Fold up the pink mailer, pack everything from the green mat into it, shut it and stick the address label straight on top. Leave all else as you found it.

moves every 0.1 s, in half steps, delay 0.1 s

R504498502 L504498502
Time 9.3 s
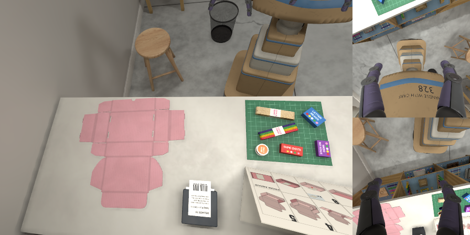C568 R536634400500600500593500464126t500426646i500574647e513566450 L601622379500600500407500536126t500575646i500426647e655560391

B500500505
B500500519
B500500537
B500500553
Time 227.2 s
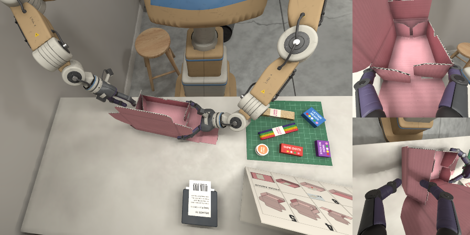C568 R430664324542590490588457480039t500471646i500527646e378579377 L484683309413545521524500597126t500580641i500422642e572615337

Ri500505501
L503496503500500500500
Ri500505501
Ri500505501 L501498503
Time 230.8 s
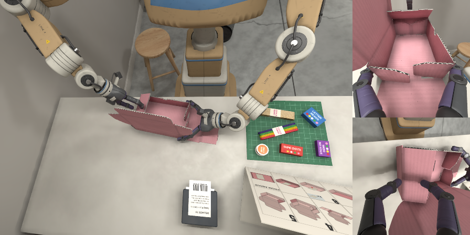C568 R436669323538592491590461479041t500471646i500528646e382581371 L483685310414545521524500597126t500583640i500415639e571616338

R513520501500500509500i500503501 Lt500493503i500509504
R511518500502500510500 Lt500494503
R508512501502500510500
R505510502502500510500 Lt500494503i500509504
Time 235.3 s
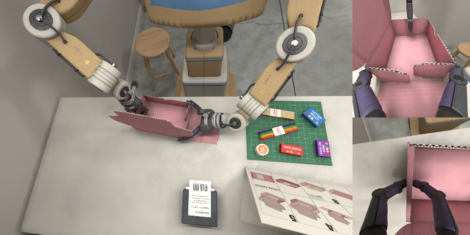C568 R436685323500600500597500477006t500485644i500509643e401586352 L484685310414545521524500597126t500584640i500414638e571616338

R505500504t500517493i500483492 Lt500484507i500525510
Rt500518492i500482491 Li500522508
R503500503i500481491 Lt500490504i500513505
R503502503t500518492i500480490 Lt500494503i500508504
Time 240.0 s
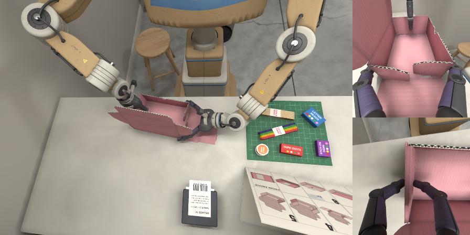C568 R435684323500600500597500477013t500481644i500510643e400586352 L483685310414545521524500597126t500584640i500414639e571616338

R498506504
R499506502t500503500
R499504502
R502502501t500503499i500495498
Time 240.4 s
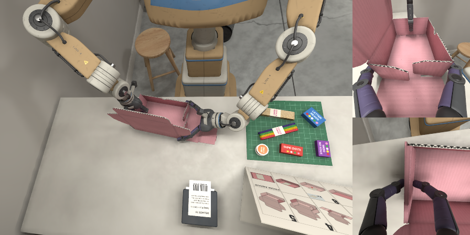C568 R435686323500600500597500477011t500481645i500509642e400587353 L483685310414545521524500597126t500583641i500414639e571616338

Ri500496498
hold
hold
Rt500503500i500501502
Rt500514495i500487495
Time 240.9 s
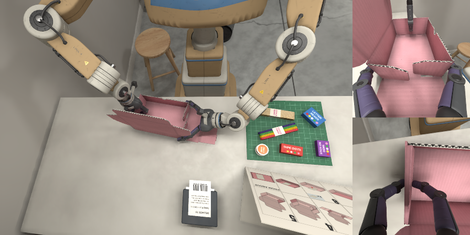C568 R435686323500600500597500477009t500482644i500508641e400587352 L483685310414545521524500597126t500583641i500414639e571616338

R504500502501500503500t500524488i500473484
R504500502500500504500t500526486i500469479
R505498502500500504500t500525487i500469480
R505498502500500504500
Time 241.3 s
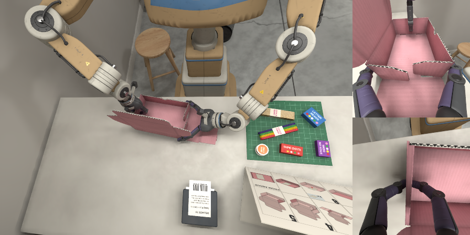C568 R435687323499600501597501477003t500486643i500505641e401587352 L483685310413545521524500597126t500584641i500413638e571616338

R505498502502500505500
R505498502502500505500
R506498501500500504500
R506498501500500504500
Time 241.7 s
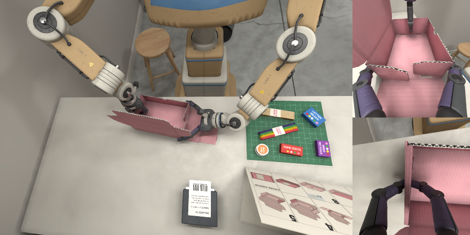C568 R435687323495600502597505477002t500485644i500504641e404587350 L483685310413545521524500597126t500584641i500413638e571616338

R504500500500500504500
hold
R504500502
hold
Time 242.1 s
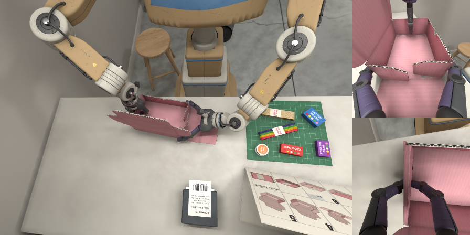C568 R435687323492600502597508477002t500485644i500504641e405587349 L483685310413545521524500597126t500584641i500413638e571616338

hold
R501496503
hold
R502498501
hold
R501496503
hold
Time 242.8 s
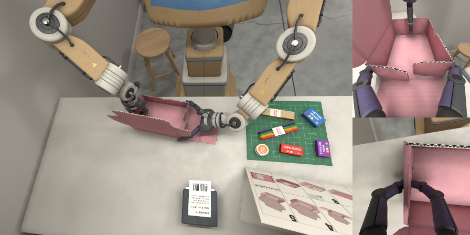C568 R435687323492600502597508477002t500485644i500504641e405587349 L483685310413545521524500597126t500584641i500413638e571616338

hold
hold
hold
R503498503494500499500t500514494i500484491 Lt500496502i500509505
R505500504487500501500t500500499i500499500 Lt500491504i500517508
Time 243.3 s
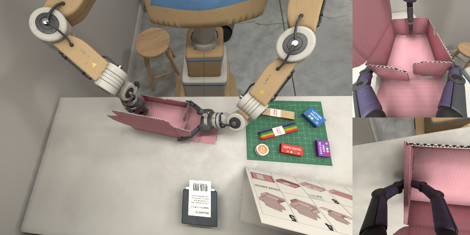C568 R435687323493600502597508477002t500485644i500504641e405587349 L483685310413545521524500597126t500584641i500413638e571616338

R505500504477500499500t500498500i500502500 Lt500485506i500525510
R503498503471498496500t500498500i500503500 Lt500485506i500524509
R502498505469498497500 Li500523508
R500498504468500499500
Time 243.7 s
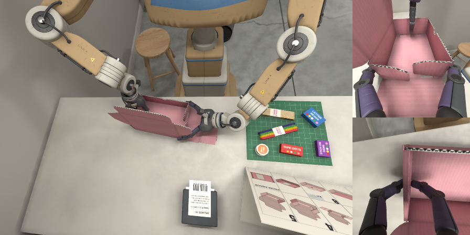C568 R435687323494599488597504477008t500481645i500506642e400588353 L484685310413545521524500597126t500581642i500417641e571616337

R501498503466500503500
R500498500467500505500
R501498498468500508500t500502499
R501500498468500508500i500499500
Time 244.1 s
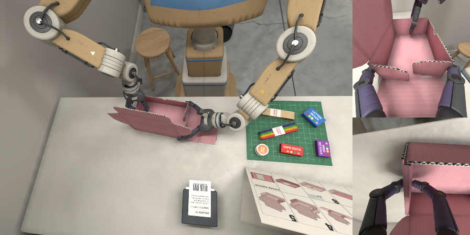C568 R435687323492594466597500477011t500481645i500508642e395591357 L483685310413545521523500597126t500580642i500417641e571616338

R502498496466500507500e499522508
R500498496466500507500
R501498492466500507500t500502499i500498500
R502498495468500508500
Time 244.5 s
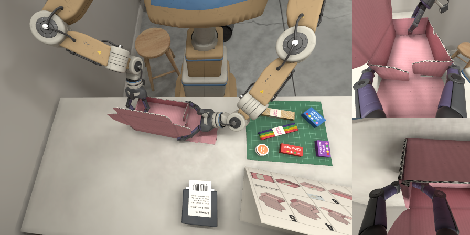C568 R435687321488583446597500477011t500481644i500509642e395595359 L483685310413545521523500597126t500580642i500417640e571616338

R501496492473500508500t500503499i500498499
R502498495478502506500i500498499e571474437
R500496491478502506500e609474421
R498494490480500506500i500498499e615496437
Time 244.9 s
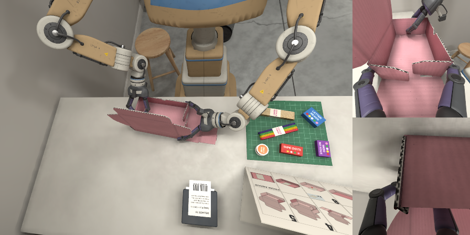C568 R434687320483571432597500476010t500481644i500508642e401595354 L483685310413546520523500597126t500580643i500417640e572616338

R498490488483500504500e590520465
R501492492488500502500
hold
Ri500497499
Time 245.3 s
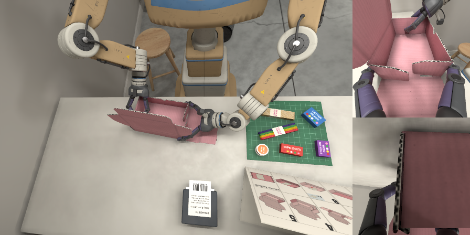C568 R434686318483562424597500478010t500481644i500508642e419595344 L484685310413545520523500597126t500579643i500416640e572616337

hold
Rt500503500
hold
R501498503e512500497
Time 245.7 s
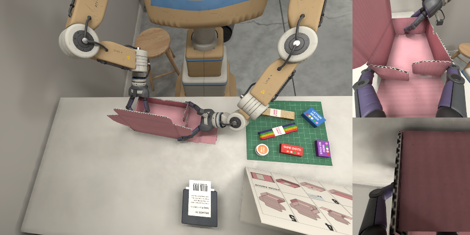C568 R434686317482561423597500477009t500481644i500507642e418596345 L483685309413545520522500597126t500579643i500416640e572616337

Re518502495 Lt500489504i500525509
R502500501497500501500e517506496
R502500501
R501500503496500500500e511508500
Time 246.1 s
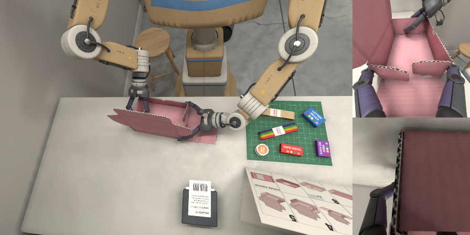C568 R434686317482561423597500477009t500482644i500507642e419597345 L483685309413545520522500597126t500579643i500416640e572616337

R501500503496500500500t500503499e513508499
R501500503
R501502503497500501500t500502498
R503504503497500501500
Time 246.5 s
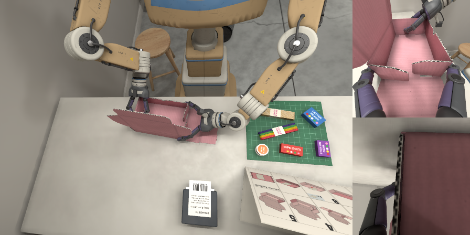C568 R433687317482559421597500477008t500483644i500507642e420599345 L483685310413545520522500597126t500579643i500416640e572616337

R503502503497502501500
R503496503500500500500 L501496503500500500500
Lt500490504i500526509
R503496503497500501500t500502500 Li500527509
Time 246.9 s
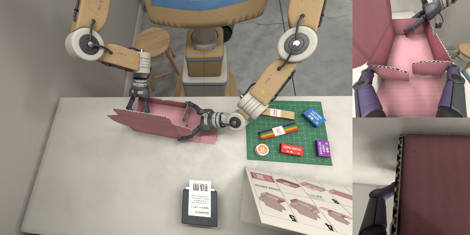C568 R433687317481559421597500477008t500483643i500507642e420600346 L483685309413545520522500598126t500579643i500416640e572616337

hold
L502496505
Ri500498499
Rt500499501i500505503
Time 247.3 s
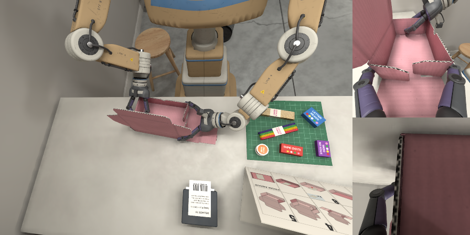C568 R433687317481558421597500477008t500482644i500507642e419601346 L483685309413545519522500598126t500580642i500417641e572616337

R502502501497500501500t500505500i500495500
R502506501t500512496i500485494
R503508503t500515494i500478488
R503508503i500483490
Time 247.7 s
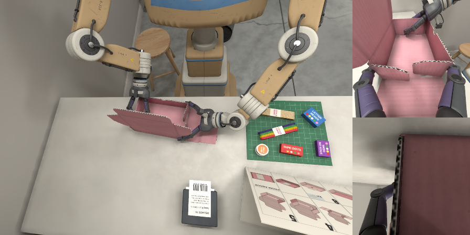C568 R433687317481558421597500477006t500484644i500506643e420601346 L483685310413545519522500598126t500580642i500418641e572616337

R503508503t500516494i500482491
R503510503
hold
hold
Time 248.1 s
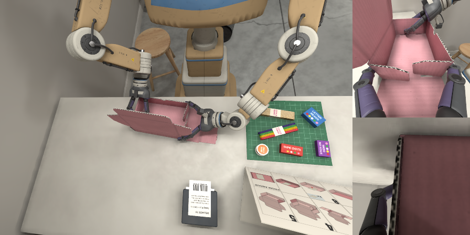C568 R433688317480558421597501476003t500484644i500504643e420601346 L483685310413545519522500598126t500580642i500418641e572616337

hold
hold
R502510505
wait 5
R503512503
hold
R502510505
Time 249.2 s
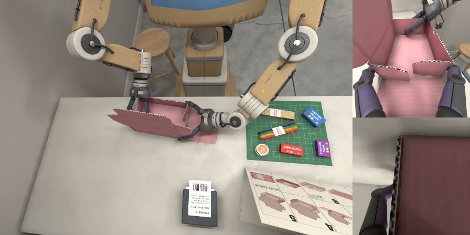C568 R433688317480558421597501476003t500484644i500504643e421601346 L483685310413545519522500598126t500580642i500418641e572616337

hold
hold
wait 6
R502512505t500514494i500485492
R502514505494500499500t500512496i500488494
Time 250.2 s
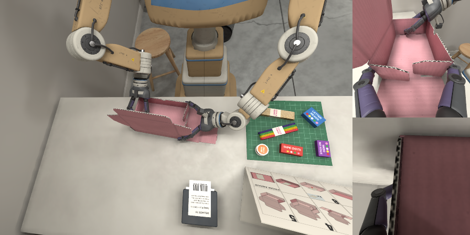C568 R433688317480558421597501476003t500484644i500504643e420601346 L483685310413545519522500598126t500581642i500418641e572616337

R502516505t500511496i500489495
R502518505491500500500t500510497i500490496
Ri500491496
R500516504488498502500t500510497i500493497
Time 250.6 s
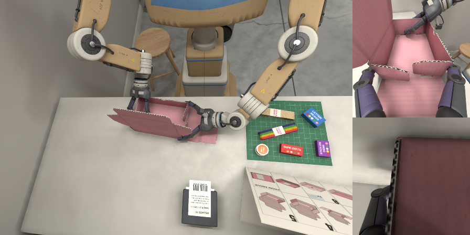C568 R434688317480558421597501476004t500483645i500503643e420602346 L483685310413545519522500598126t500580642i500418641e572616337

R499514506487498501500
R499516506487498501500t500510496
R499516506487496501500i500494497
R499516506485496500500
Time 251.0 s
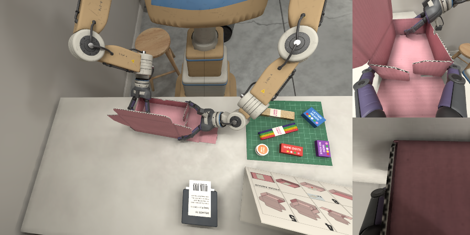C568 R434688317478556420597501475004t500482645i500503642e418604348 L483685310413545519521500598126t500581642i500418641e572616337

R498516505484496502500
R497518507484496502500t500510497i500495498
hold
hold
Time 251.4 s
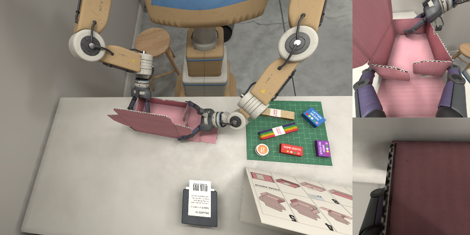C568 R434688317479556420597501475004t500481645i500502642e418604348 L483685310413545519521500598126t500581642i500418641e572616337

R497514507486496503500
R495512507488494502500
R494506508493492501500
R493498510496492500500e532504492 Lt500487505i500523508
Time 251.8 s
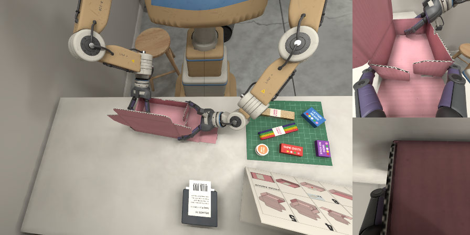C568 R434688317479557420597501476004t500481645i500503642e419604347 L483685310413545519521500598126t500581642i500419641e572616337

R493496510496492498500e538512493
R496492509496492498500e541514492
Rt500511496i500492496
R501494507i500491496
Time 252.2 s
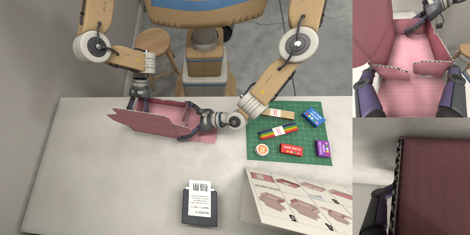C568 R433688317481559421597501477005t500483645i500504643e423604346 L483685310413545519522500598126t500581642i500419641e573616337

R501494507496496500500
Rt500510497
R502496505i500490495
hold
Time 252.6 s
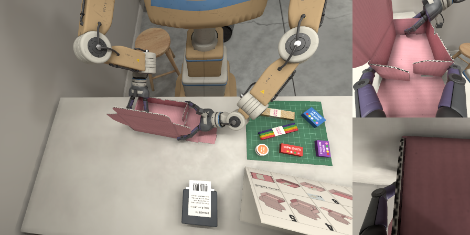C568 R433688317481558421597501478004t500483646i500504644e423604346 L483685310413545519522501598126t500581642i500419641e573616337

hold
hold
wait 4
R501496503494496499500t500508497i500493497
Rt500506498i500495498
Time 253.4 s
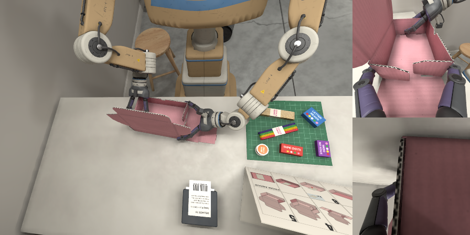C568 R433688317481558421598501478004t500483646i500504644e424604346 L483685310413545519522501598126t500581642i500418641e573616337

R503496503491498500500t500505498i500497498
R502494501487498501500i500497499
R499492502484498502500t500505499e469522521
R501492503486496503500t500504499i500497499
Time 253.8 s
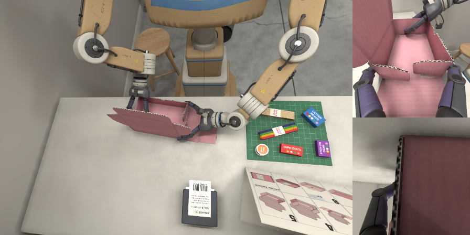C568 R433687317481555419597501478006t500482646i500505644e420607348 L483685309413545519522501598126t500581642i500418641e573616337

R501492503486498503500
R501490503484498502500i500497499
R499488502484498502500t500503499i500498499
R499490502484496502500e498508504
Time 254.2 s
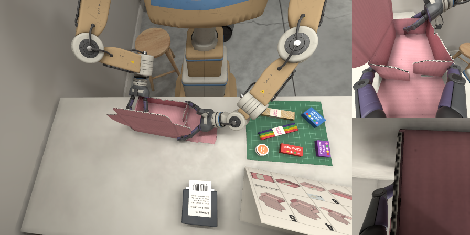C568 R433685316480550416597500477006t500482646i500505645e415609351 L483685309413545519522500598126t500581642i500418641e572616337

R499490502486496503500t500504498i500496498
R499488502486498503500t500504499e502504501
R499490502488498503500
R499492502490498502500
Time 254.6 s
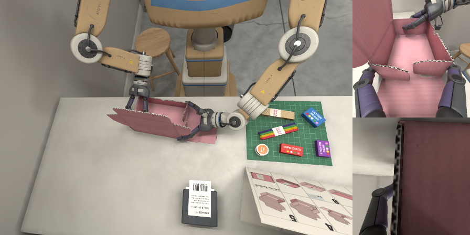C568 R433684316480544412597500477007t500483646i500506645e413611353 L483685309413545519522500598126t500581642i500418641e573616337

R501494503496498500500
R501494503501498498500
R501496503505496498500
R502496501507496499500
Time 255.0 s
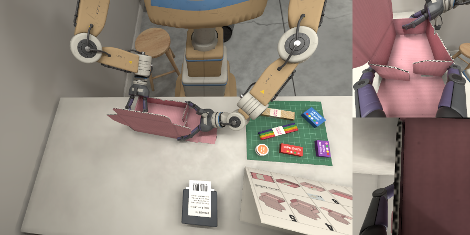C568 R432683316480544412597500478006t500483646i500506645e413610353 L483685309413545519522500598126t500581642i500418641e572616337

R502494501507498499500
R501494498507500499500
R500494491
R497494486
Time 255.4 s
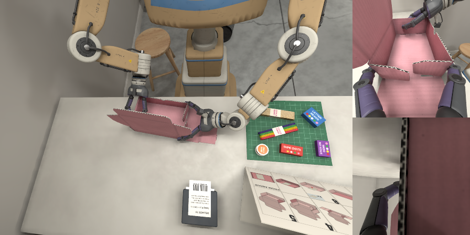C568 R432683315482549415598500479006t500484646i500506645e414607350 L483685309413546519522500598126t500581642i500418641e572616337

R498494484
R499494487i500496499
R500494491
hold
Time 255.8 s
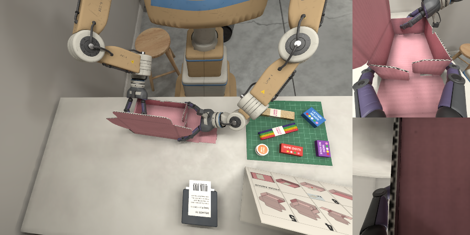C568 R432683312482549415598500479006t500484646i500507645e419603347 L483685309413545518520500598126t500579643i500417640e573616337

Ri500495498
hold
hold
R503496499
R501496494497500501500
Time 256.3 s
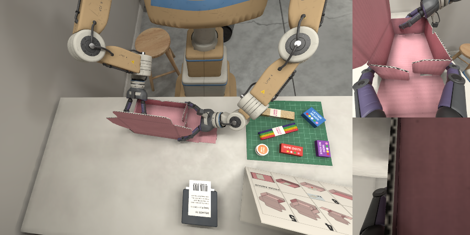C568 R432683312481549415598500479006t500484646i500507645e419603347 L483685309413545519521500598126t500579643i500417640e573616337

R500494491495500502500
R499494493
hold
R501496498498500499500
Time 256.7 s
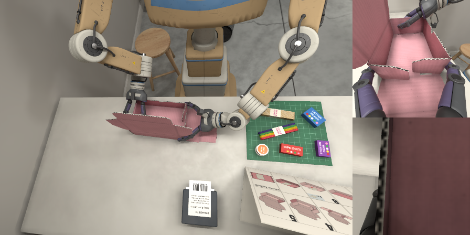C568 R431683310481547414598501479006t500484646i500507645e421603346 L483685309413545518520500598126t500579643i500417640e573616337

R502496501
hold
R503498503t500503499i500492497
R503502503t500506498i500487494
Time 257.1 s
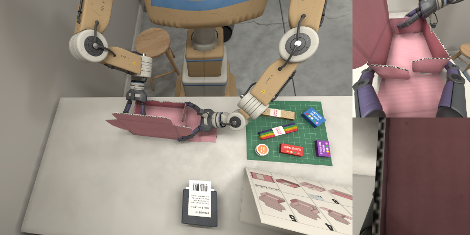C568 R431683310481547413598500479006t500484646i500507645e422602346 L483685309413545518521500598126t500579643i500417640e573616337

R503508503 Li500526509
R503512503497500501500i500487494
R503512503
Ri500490495
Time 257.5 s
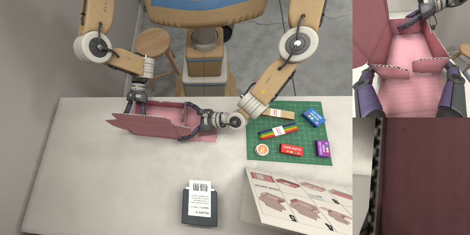C568 R431684310481545413598500479004t500484646i500505644e424605346 L483685309413545519521500598126t500579643i500417640e572616337

R502504505t500507497
hold
hold
Re516514503
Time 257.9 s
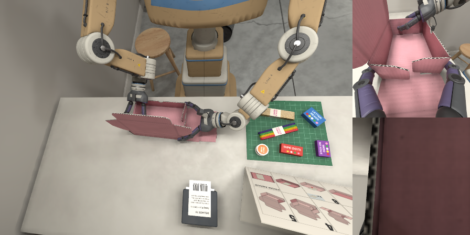C568 R431685309481545413598500479004t500484646i500504644e425606346 L483685309413545519521500598126t500579643i500418641e572616337

R502504505498500499500
R502504505496502500500
R499504506495502502500i500489495e494512508
R499504506493500501500
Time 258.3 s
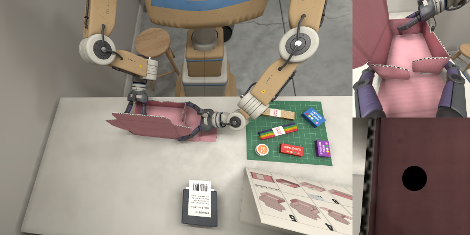C568 R431685309480544412598500478004t500483646i500504643e425609347 L483685309413545519521500598126t500579643i500418641e573616337

R499504508493500501500i500490496
R500504509493500501500e495512507
R500504509493500501500
R500506509491500500500
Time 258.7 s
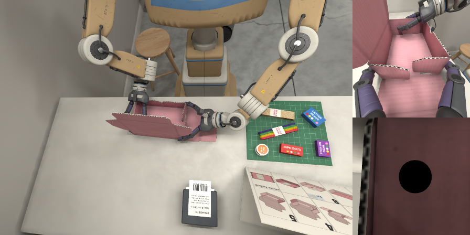C568 R431685309479542412597501478004t500483646i500504644e422610349 L483685309413545519521500598126t500579643i500418641e572616337

R499506508491500500500
R499506508490500502500t500510497i500492498e504514506
R499506508
hold
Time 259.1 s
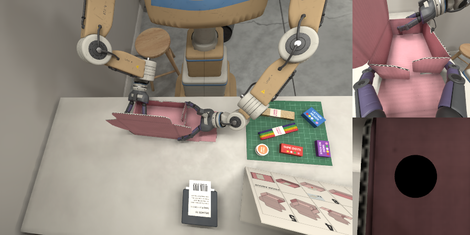C568 R431685310479541411597501477004t500484646i500505644e421610349 L483685309413545519521500598126t500580643i500418641e572616337

hold
R499506506488500502500
R499508506t500508497i500494497
R499508506488500502500t500507497i500495498
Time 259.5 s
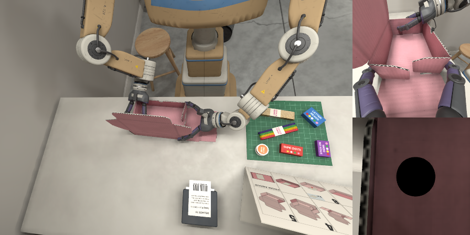C568 R431685310478540411597501477004t500484646i500505645e420610350 L483685309413545519521500598126t500580643i500418641e572616337

R499510506
R499512506486500503500t500506498i500496499
hold
R501510507486498503500i500496499
